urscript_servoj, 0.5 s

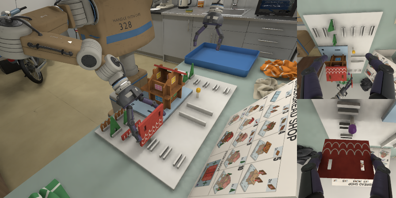R joints 93 68 -112 118 -35 -39 31, 488 -374 130, 70 1 -71, -2 100 -1, 122, tips 0 -70 147, 0 69 147. L joints 118 24 -115 86 -57 34 -20, 452 139 231, 0 -34 -94, 100 0 -1, 100, tips 0 59 146, 0 -58 146. Torso joints 513. Base. Camera 736 -660 528, -52 60 -61, 78 62 -7
servoj([1.6231, 1.1872, -1.9505, 2.0580, -0.6054, -0.6732, 0.5491]) # right
rq_move(8) # right
set_thumb([0.000, -0.070, 0.147]) # right
set_index([0.000, 0.069, 0.147]) # right
servoj([2.0522, 0.4167, -2.0088, 1.5073, -0.9966, 0.5870, -0.3430]) # left
rq_move(52) # left
set_thumb([0.000, 0.059, 0.146]) # left
set_index([0.000, -0.058, 0.146]) # left
set_torso([0.513])
set_base([0.000, 0.000, 0.0000])

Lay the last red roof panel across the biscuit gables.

servoj([1.7751, 1.1552, -1.9031, 2.0679, -0.8857, -0.4864, 0.5390]) # right
rq_move(39) # right
set_thumb([0.000, -0.042, 0.151]) # right
set_index([0.000, 0.026, 0.149]) # right
servoj([2.0482, 0.4171, -2.0095, 1.5088, -0.9939, 0.5825, -0.3426]) # left
rq_move(53) # left
set_index([0.000, -0.058, 0.147]) # left
set_torso([0.515])
